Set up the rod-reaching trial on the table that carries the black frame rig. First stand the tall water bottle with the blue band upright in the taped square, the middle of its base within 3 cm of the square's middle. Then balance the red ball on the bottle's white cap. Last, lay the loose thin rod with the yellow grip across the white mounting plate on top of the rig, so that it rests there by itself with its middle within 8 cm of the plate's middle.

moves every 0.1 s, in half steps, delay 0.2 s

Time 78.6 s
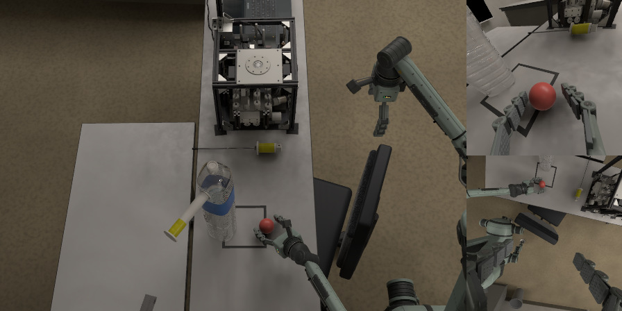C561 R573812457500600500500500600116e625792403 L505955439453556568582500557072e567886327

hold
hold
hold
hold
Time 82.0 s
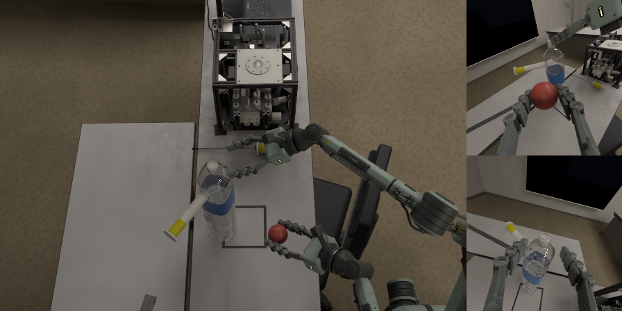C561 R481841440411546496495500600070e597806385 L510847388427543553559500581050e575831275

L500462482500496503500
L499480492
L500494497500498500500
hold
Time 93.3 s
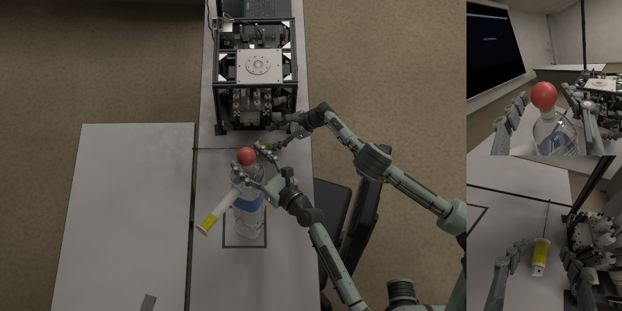C561 R509939515427568504505500600068e576852444 L491838440435508576576500565072e569848319

R490546499e485552493 L554484441497500497500
R490538499e488546495 L555478439495500496500
R492530501e494534498 L555472437492502493500
R494522500500500500460e497524497 L557468438491502492500
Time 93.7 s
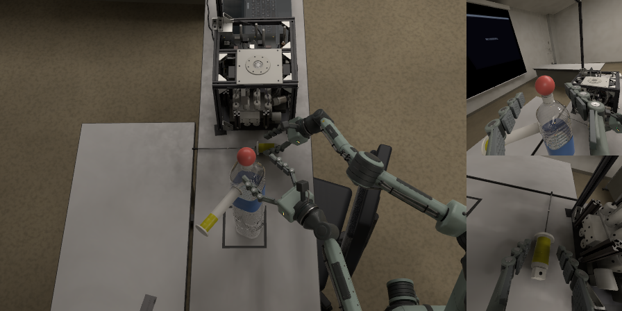C561 R507949515427568503504500600054e573864443 L500836429435509575576500565085e566845303

R499512502500500500460e498514496 L553464442489500491500
R500502500500500500460 L545464451489500491500
R500500500500500500463 L533472465492502493500
L521482476495502496500
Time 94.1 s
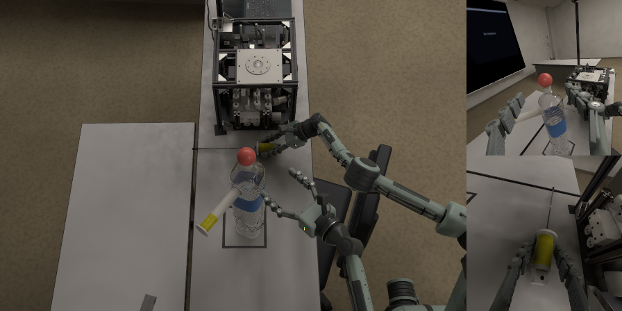C561 R506954515427568503504500600037e572870443 L512830415436517575576500565085e570836288

L510492488497500497500
hold
hold
hold
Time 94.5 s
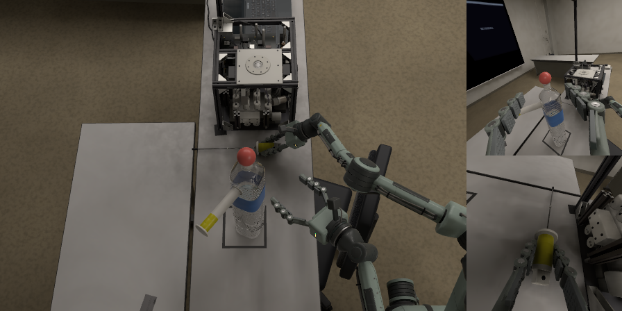C561 R506954515427568503504500600031e572870443 L517825409437522574576500565085e573831283

hold
hold
R500478500
R500452500
R500426500500502503500
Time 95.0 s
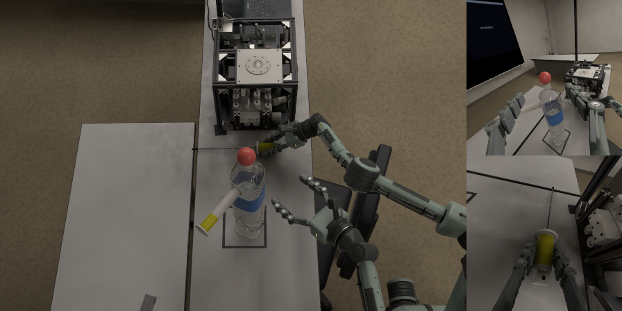C561 R506954515427568503504500600031e571869442 L517825409437522574576500565085e573831283

R500410500500502506500
R503402500500504506500
R504398501501506508500
R503396503501506511500
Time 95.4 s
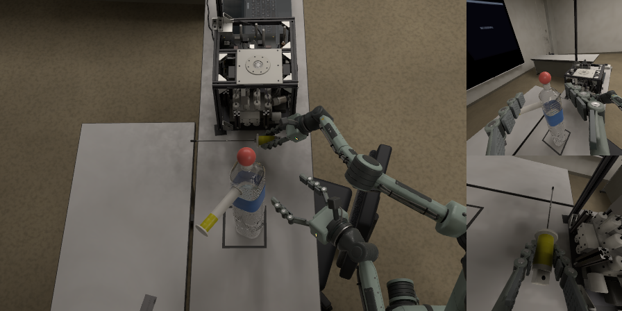C561 R506940515426567504506500600031e571860440 L517825409437522574576500565085e573831283

R503396503501506511500
R506398502501506508500
R507400504501508508500
R509402511501508508500
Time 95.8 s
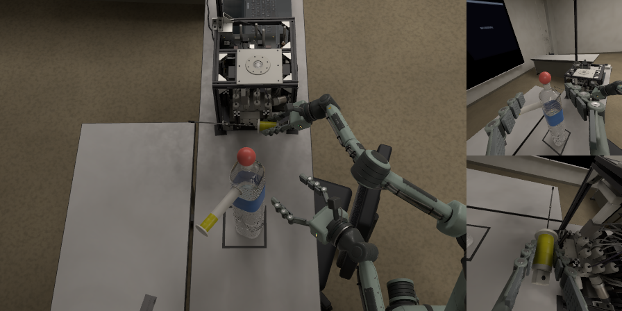C561 R507914516421561509511499599031e574842433 L517825409437522574576500565085e573831283

R511402518502510507500
R513406527502512504500
R517412538499516502500
R519420554498518496500
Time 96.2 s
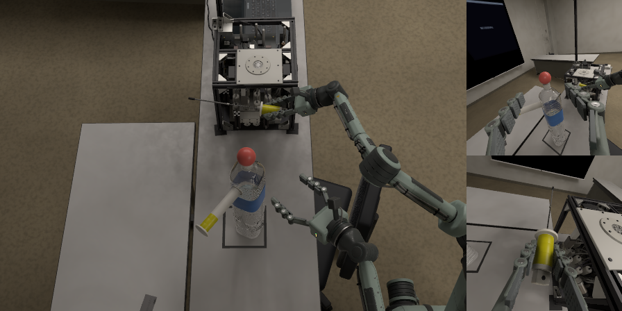C561 R509894518419557515517499598031e577834430 L517825409437522574576500565085e573831283

R522430569498522490500
R527446582496524489500
R530466584496526486500 L500500500
R528496575495522488500
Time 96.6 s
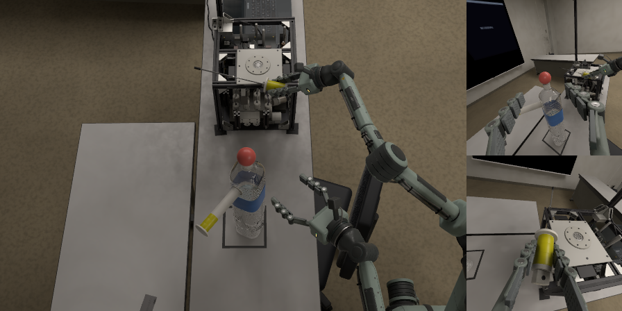C561 R514876529424560525531500595031e581830432 L517825409437522574576500565085e573831283

R518522555495518490500
R509534532498510496500
R502532510
R500518500
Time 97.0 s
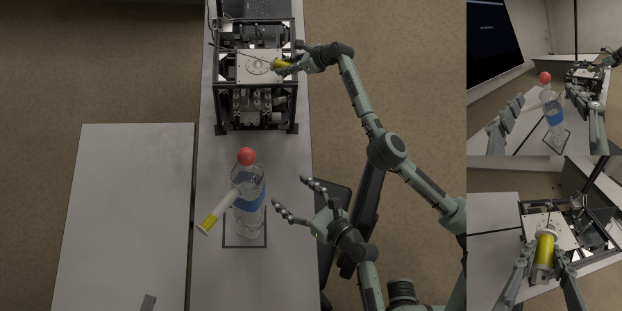C561 R520874545435569533546500589031e583837443 L517825409437522574576500565085e573831283

hold
hold
hold
R500502500
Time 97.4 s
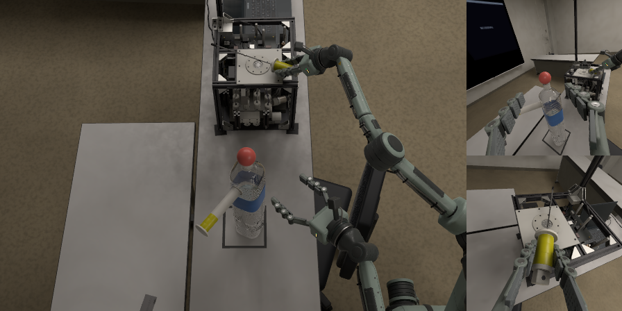C561 R520879547436569534547499588031e582838444 L517825409437522574576500565085e573831283

R499506502
R497508500
R498508499
R498508499
R498508499
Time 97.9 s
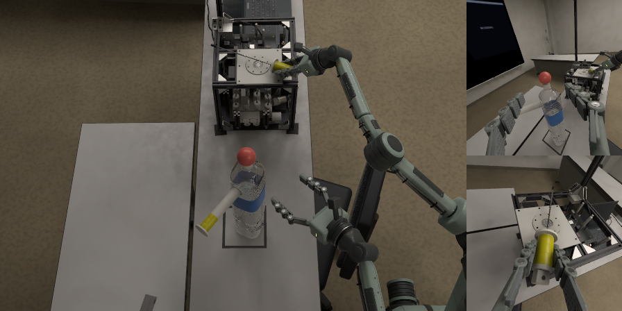C561 R519880547436569534547500588031e582839444 L517825409437522574576500565085e573831283

R500510500
R500500500
hold
hold
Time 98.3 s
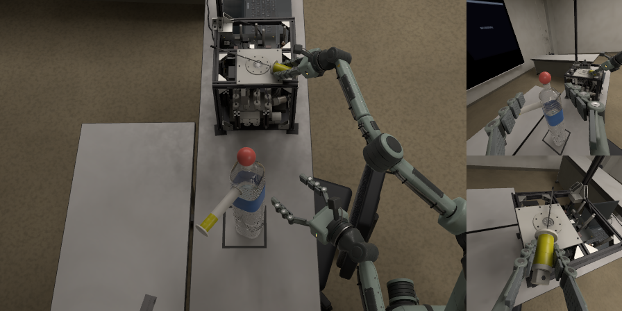C561 R519881546436568535547499588031e581839444 L517825409437522574576500565085e573831283

hold
hold
hold
R500500500500500500531
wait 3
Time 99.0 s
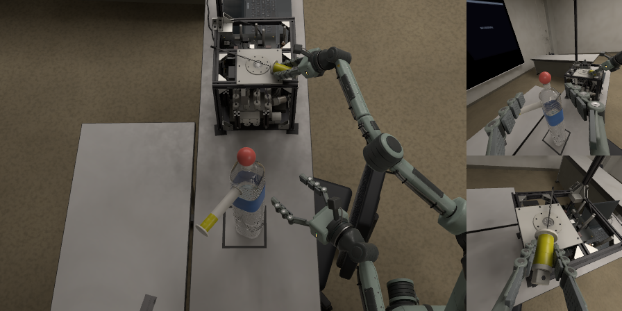C561 R519881546436569534547500588031e581839444 L517825409437522574576500565085e573831283

hold
hold
hold
hold
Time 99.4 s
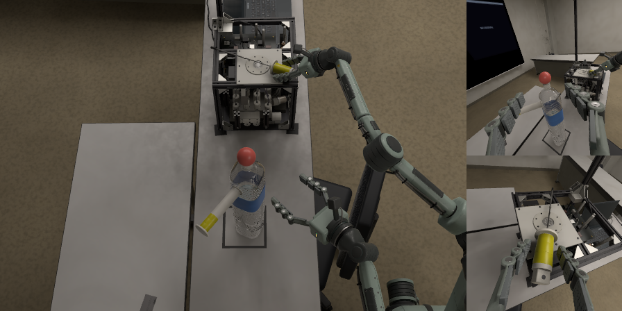C561 R519881546436569534547500588061e581839444 L517825409437522574576500565085e573831283

hold
R507488495
R516468490
R530448484
R540436479
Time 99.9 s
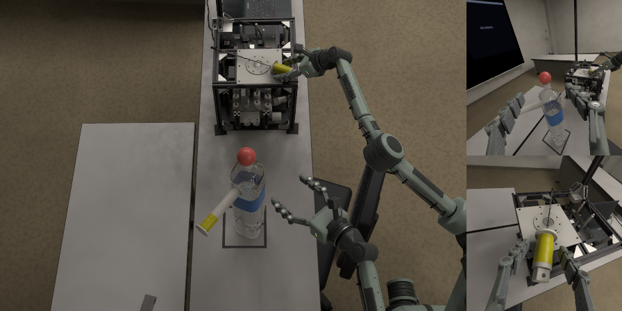C561 R520880546436569534547500588062e581839443 L517825409437522574576500565085e573831283

R551430475
R557428470
R560430467
R562436469
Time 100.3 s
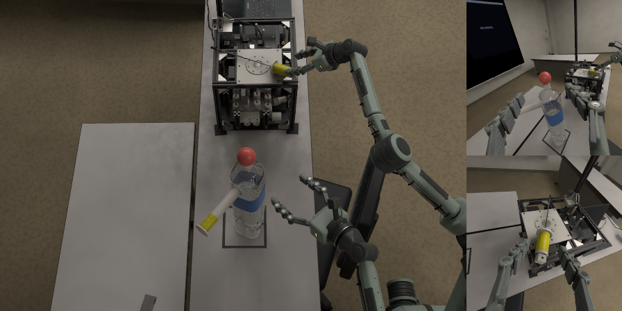C561 R530865541436568535547500588062e584829437 L517825409437522574576500565085e573831283

R552448474
R537462482
R519480490
R507494498
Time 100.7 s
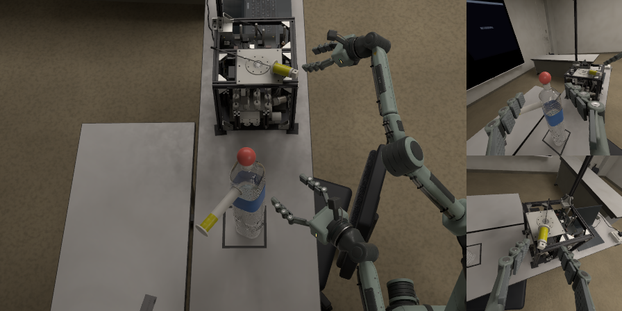C561 R542852534436568535547499588062e588819430 L517825409437522574576500565085e573831283

R500500500
R500500500
hold
hold
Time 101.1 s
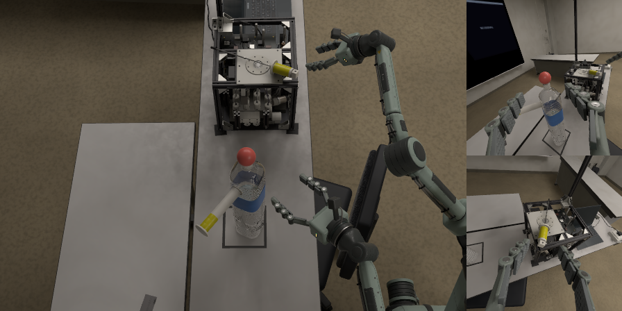C561 R544850534436569534547500588062e589818429 L517825409437522574576500565085e573831283

hold
hold
hold
hold
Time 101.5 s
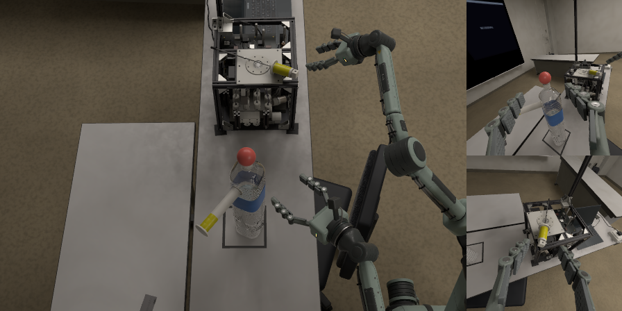C561 R544850534436569534547500588062e589818429 L517825409437522574576500565085e573831283

hold
hold
hold
hold
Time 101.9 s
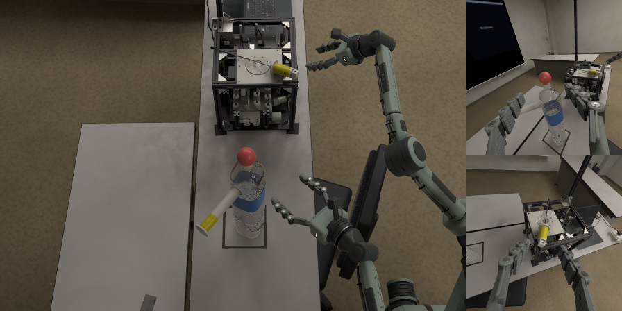C561 R544850534436569534547500588062e589818429 L517825409437522574576500565085e573831283

done
